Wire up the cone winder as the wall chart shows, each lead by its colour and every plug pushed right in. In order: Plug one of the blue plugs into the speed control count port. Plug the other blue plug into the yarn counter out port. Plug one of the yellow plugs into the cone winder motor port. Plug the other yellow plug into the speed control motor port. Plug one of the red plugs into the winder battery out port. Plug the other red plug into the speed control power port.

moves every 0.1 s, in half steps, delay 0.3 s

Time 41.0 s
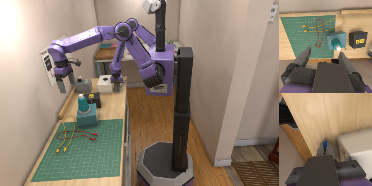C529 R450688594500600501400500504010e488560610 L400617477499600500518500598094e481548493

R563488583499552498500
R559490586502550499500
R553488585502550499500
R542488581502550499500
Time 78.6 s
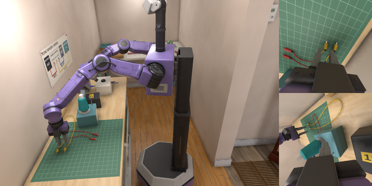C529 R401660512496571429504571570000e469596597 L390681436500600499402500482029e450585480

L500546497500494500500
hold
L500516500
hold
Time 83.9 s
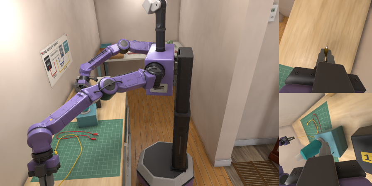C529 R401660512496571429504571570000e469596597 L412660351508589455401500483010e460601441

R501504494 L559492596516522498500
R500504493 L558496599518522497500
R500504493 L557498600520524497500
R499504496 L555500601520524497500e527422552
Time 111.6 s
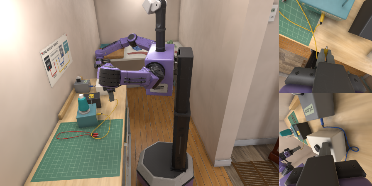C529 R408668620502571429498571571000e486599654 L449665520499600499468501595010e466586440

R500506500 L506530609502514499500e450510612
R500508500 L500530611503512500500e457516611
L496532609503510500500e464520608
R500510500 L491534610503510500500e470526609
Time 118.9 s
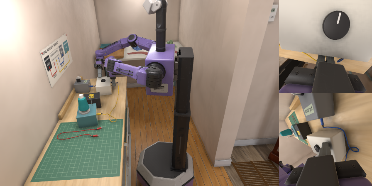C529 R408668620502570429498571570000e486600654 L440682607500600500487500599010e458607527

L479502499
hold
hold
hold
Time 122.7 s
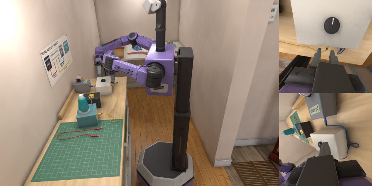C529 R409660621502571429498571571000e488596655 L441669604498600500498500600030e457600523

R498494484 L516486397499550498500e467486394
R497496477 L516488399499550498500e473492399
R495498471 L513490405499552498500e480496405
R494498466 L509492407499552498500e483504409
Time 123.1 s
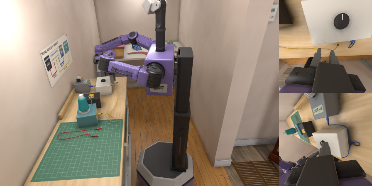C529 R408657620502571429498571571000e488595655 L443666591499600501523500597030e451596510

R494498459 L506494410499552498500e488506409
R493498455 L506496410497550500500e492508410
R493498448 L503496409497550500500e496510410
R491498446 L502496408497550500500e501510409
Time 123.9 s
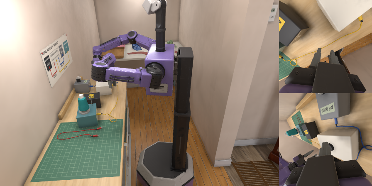C529 R406656609503571429498571571000e486593652 L446663563499600501569500573030e446596481

R491498436 L497496407500550500500e522524407
R490498435 L497498407498550501500
R490498437 L498498406497552500500
R490500437 L497500404497552500500
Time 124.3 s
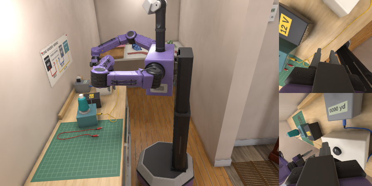C529 R405656599503571429498571571000e484592649 L445662549500600502585500553030e448599467

R491500442 L497502404499550498500e545522410
R492500443 L497502404499550498500e549528412
R491500446 L498502398499550498500
R493498448 L498502396498550501500
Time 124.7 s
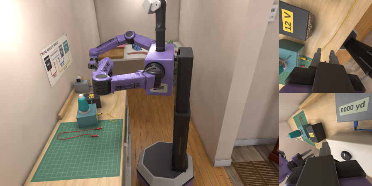C529 R404656590503571429498571571000e482591645 L445662535500600501596500528030e453602453

R492500450 L497502391498550501500
R493500452 L496502390498550501500
R493502452 L495502388499550498500
R493504452 L494504391499550498500
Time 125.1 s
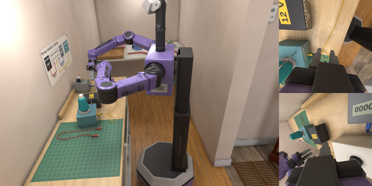C529 R402656582503571429498571571000e479591641 L444662519500600501600500502030e461605439

R493506452 L492504395499550498500
R492506450 L490504399498550501500
R491506452 L487504407498550501500
R492506453 L485504415498550501500
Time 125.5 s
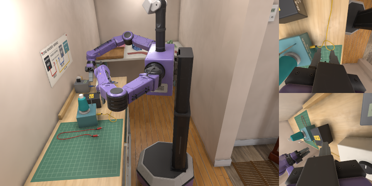C529 R401656574503571429498571571000e477591637 L444663503500600501597500476030e474608427

R492506453 L481504426499550498500
R493508452 L477506437499550498500
R493508452e489512476 L473508445500550500500
R492508453 L471512452498550501500
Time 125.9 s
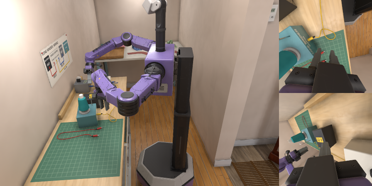C529 R400657567503571429498571571000e475591633 L442663489500600501588500452030e486609419

R492508453 L467516457498550501500
R491508452 L468520462500550500500
R491510452 L466526466500550500500
R491510452 L468534469500550500500
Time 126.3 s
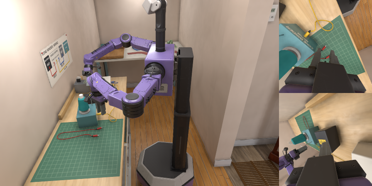C529 R399658560503571429498571571000e473593629 L437665480501600501572500431030e491610417

R492510453 L472546476500546500500
R493510455 L476556485498542501500
R494508459 L480564497500534500500
R494508466 L485566504500526503500
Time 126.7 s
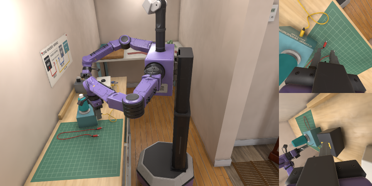C529 R398660553503571429498571571000e471595623 L432669475501600501552500415030e492610417

L489550506501516502500
hold
hold
R502500499
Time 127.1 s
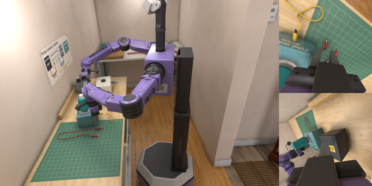C529 R397661546503571429498571571000e470597619 L429678474501600500536500407030e490612417

hold
hold
hold
hold
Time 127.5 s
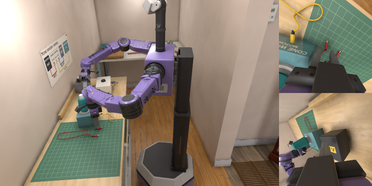C529 R397661546503571429498571571000e469597617 L429680474501600500534500406030e489612418

L503498500
hold
hold
hold
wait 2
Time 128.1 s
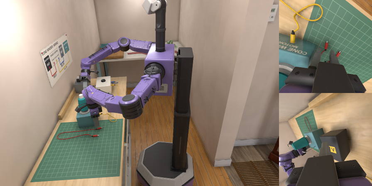C529 R397662546502571429498571571000e469597618 L429680474501600501534500406030e489612418

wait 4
L502506499
L503514500500498500497
L504526499
L504534499500496500500
L503540498
L502542499500496500500
L503538500500496500500
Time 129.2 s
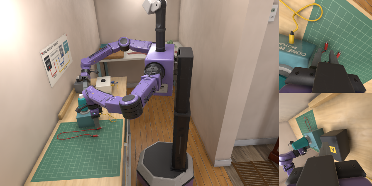C529 R397662546502571429498571571000e469597618 L429682474501600501534500406027e489612418

L503532500500496500497
L503522500
hold
hold
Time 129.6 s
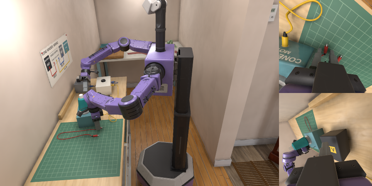C529 R397662546502571429498571571000e469597618 L430688474501600500536500407027e488613418

L500502500
hold
hold
hold
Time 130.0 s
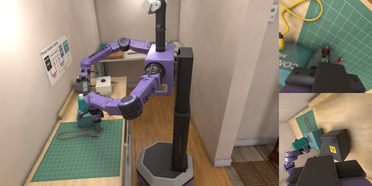C529 R397661546502571429498571571000e469597618 L430690474501600501537500407024e488613418

hold
L500502500497500500476
hold
hold
L500502500500500500500
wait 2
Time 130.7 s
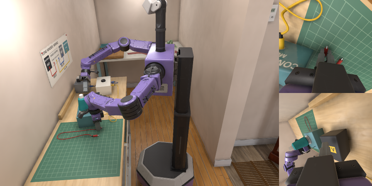C529 R397661546502571429498571571000e469597618 L430690474501600500537500407010e488613418

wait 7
L503484498499498498500
R500502500 L506464495499494498500
L510440497500484500500
R500502500 L517424502500474500500
R500504500 L525418509500464500500
L529418515499458498500
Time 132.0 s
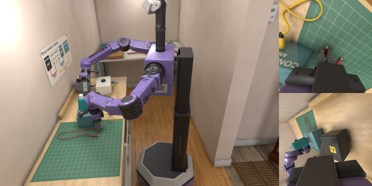C529 R397662546503571429498571571000e469597618 L430689474501600500538500407010e489613418

R500504500 L536426520499454498500
R500504500 L538434524499452498500
R500504500 L538450526499450498500
R500504500 L532464526500450500500
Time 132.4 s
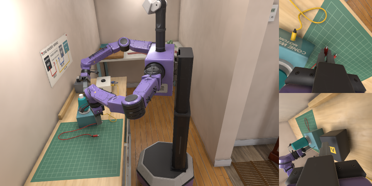C529 R397662546503571429498571571000e469598617 L433678475500600501552501415010e492611416

R500504500 L526478528500450500500
R500504500 L522484529500450500500
R500504500 L518488534502450499500
R501506502e500500500 L516490538500450500500e476504508
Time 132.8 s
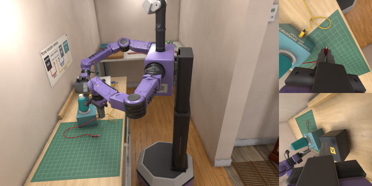C529 R397663545503571429498571571000e469598617 L439669478500600500572500430010e494610416

Re498504501 L513490543500450500500
R500506500 L513492546500450500500
R500504500 L509492548502450499500
R500506500 L508494550502450499500
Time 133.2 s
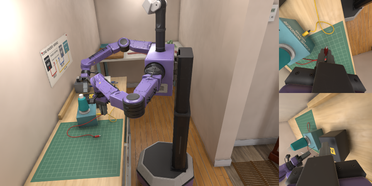C529 R397663545502571429498571571000e469598617 L442667483500600501587500451010e492610417

L506494551502450499500
R500504500 L503494550500450500500
R500504500 L502494552500450500500
R500504500 L501496550500450500500
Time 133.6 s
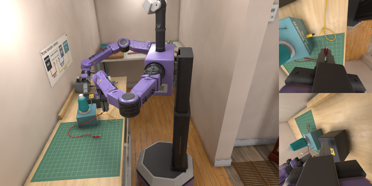C529 R397664546502571429498571571000e469599617 L443665490500600501597500476010e487610419

R500504500 L501498550500450500500
R501504502 L499498548500450500500
R500504500 L498498547500450500500
R500504500 L498500544500448500500e460500530
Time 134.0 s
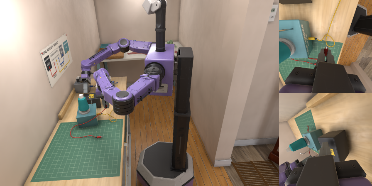C529 R397665545503571429498571571000e469599617 L444665498500600501600500502010e480609423

R500504500 L499502541500448500500e465496530
R500504500 L498504540501450502500e469496526
R500504500 L499506538501450502500e471498525
R500504500 L498508537503450500500
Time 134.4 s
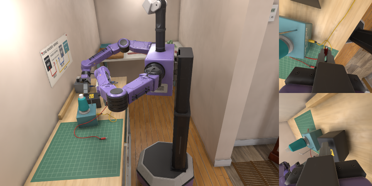C529 R397666546502571429498571571000e469600617 L444665505500600500596500528010e473608427

R500504500 L496512538502450499500
R500506500 L496516538500450500500
R500506500 L496518538500450500500
R501506502 L496518538500450500500
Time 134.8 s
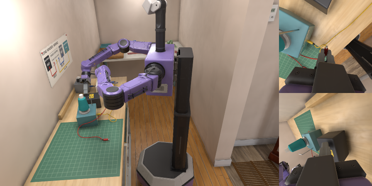C529 R396666545502571429498571571000e469600617 L443665511499600501585500552010e468608431

L496518538500450500500
R501504502 L496520538500450500500
R500504500 L494522538500450500500e473504534
R500504500 L492522539501450502500
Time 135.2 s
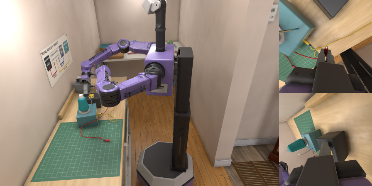C529 R396667545502571429498571571000e469601617 L442668517500600500569500572010e464607436

R500504500 L492524539501450502500
R502506499 L490524540501450502500
L490524540500450500500
R502508499 L486522541500450500500
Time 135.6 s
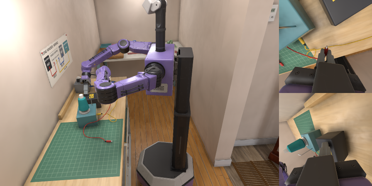C529 R396668546502571429498571571000e468601617 L442671523500600500548500588010e459607441

L483522541500450500500e476504544
R502510499 L479524541501450502500
R502512499 L474528542503450500500
L472530542503452500500
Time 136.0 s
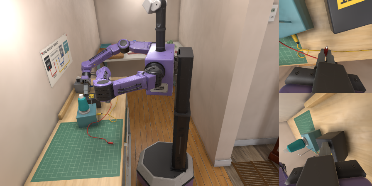C529 R396668546502570429498571570000e468601617 L440675529499600500523500597010e455607447

R502514499 L474528538502458499500
L477524533500464500500
L483516521500476500500
hold
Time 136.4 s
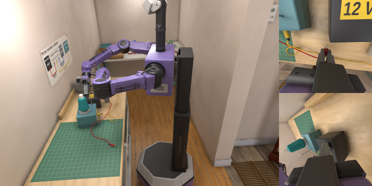C529 R396668546502570429498571570000e469602617 L437679535499600500497500600010e452607454

hold
hold
hold
hold
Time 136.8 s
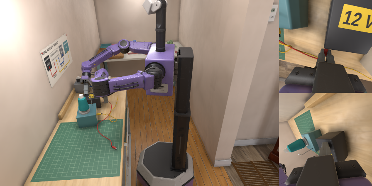C529 R396668546502570429498572570000e469602617 L434682539499600500482500598010e450608458

hold
hold
L497502500
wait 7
L495500509e496508511
L492502519
L487502535
L483504543
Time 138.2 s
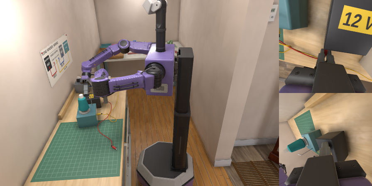C529 R396668546502570429498572570000e469602617 L433682539499600500481500598010e450608459

L484502545
L486502538
L491502525
hold
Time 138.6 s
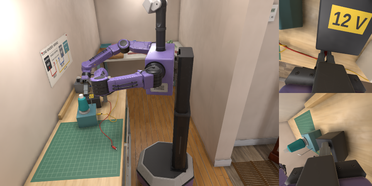C529 R396668546502570429498572570000e468601617 L432682544499600500481500598010e448608462

L496500505
hold
L498500501
hold
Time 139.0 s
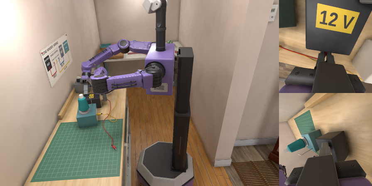C529 R396668546502570428498572570000e468601617 L431682548499600500481500598010e447608467

hold
L496502501
L493502500
L490502500
L490500500
L489500499
L487500500e500508500
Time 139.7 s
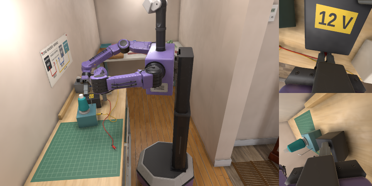C529 R396668546502570428498572570000e468601617 L430682548499600500481500598010e447608467

L487502500
L487502500
L484500499
L483500501
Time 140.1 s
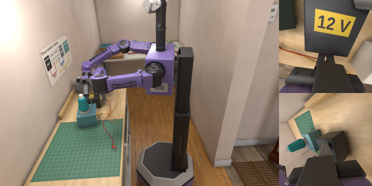C529 R396668546502570428498572570000e468601617 L429682548499600500481500598010e447608468

L482500499
L482500499
L480500497
L480502497
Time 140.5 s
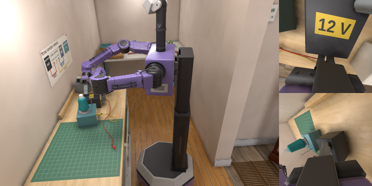C529 R396668546502570429498571570000e468602617 L428682548500600500481500598010e447609468

hold
hold
hold
L490502500
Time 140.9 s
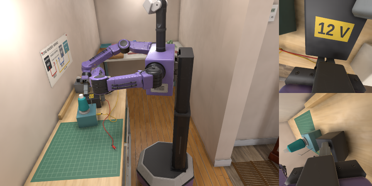C529 R396668546502570429498571570000e468602617 L427682547500600500481500598010e447609467

L493502500
L497500502
L500500503
hold
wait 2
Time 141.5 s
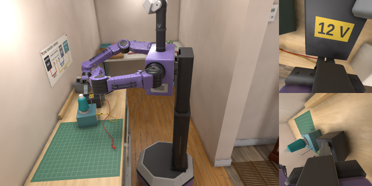C529 R396668546502570429498571570000e468602617 L427682547500600500481500598010e447609467

L500500503500500500520
hold
hold
hold
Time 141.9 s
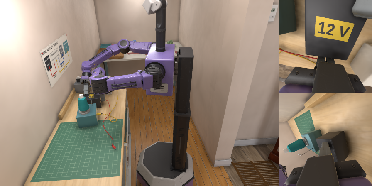C529 R396668546502570429498571570000e469601617 L427682547499600500481500598011e447609467

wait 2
R502502499 L500488500
R502488499 L500474500
R502468499 L503454500e502478496
R503446500 L506440501e504472492
R501438502 L510438503e504472492
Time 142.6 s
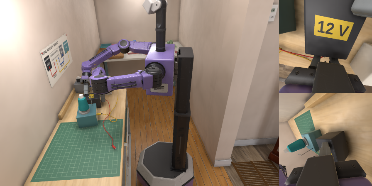C529 R396668546502570429498571570000e469601617 L427682548499600500481500598030e447609468

R501446502 L508446501
R500464500 L506464501
hold
hold
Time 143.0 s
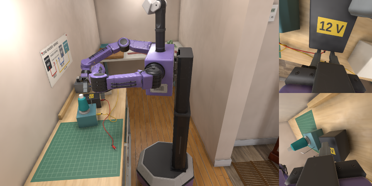C529 R397662546502571429498571571000e469598618 L428674548499600500481500598030e447605467

L501498502
hold
hold
hold
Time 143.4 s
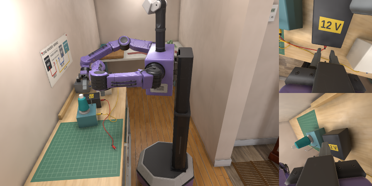C529 R397658546502571429498571571000e470595618 L428670548499600500481500598030e448603466

hold
hold
hold
L503500500
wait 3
R503496510 L505496481500494500500
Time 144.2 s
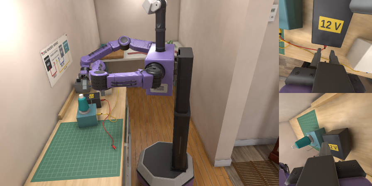C529 R397658546502571429498571571000e470595618 L428670548499600500481500598030e447602467

R504492522 L513490457500486500500
R505488539 L522482427500474500500e525486428
R506486551 L530476404500466500500e538482405
R508486560 L534476390500460500500e548484398
R507486562 L534476386500456500500e559486389
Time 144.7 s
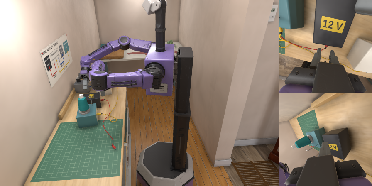C529 R397657547503571429498571571000e470595619 L429669546499600500478500598030e448602465

R509486564 L535478385499456498500e565490394
R508488567 L534482386499456498500e572496397
R508488567 L532488387499454498500e577506400
R508488567 L530494388499452498500
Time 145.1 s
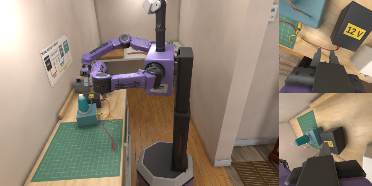C529 R398655555502571429498571571000e472592624 L433666531499600500461499592030e455599450

R510490565 L526498389499450498500
R512492564 L524500391499450498500
R510492565 L521502393499450498500
R510494565 L518502395499448498500
